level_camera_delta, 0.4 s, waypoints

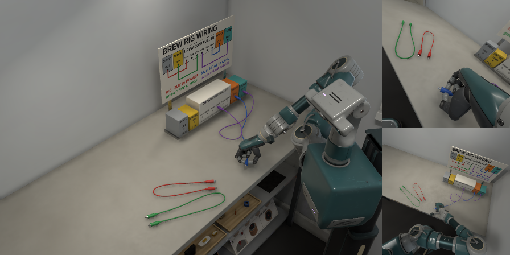R 220 1134 1192, -7 97 -25, -97 0 26, 1, tips 18 35 106, 18 57 108, 7 43 65, -9 41 58, -21 41 52. Base. Camera 1161, -1 62 79, 100 1 0

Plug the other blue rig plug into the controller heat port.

R499498500500501500499t501504498i501494497m500502498r500500499l500500499 B500500501
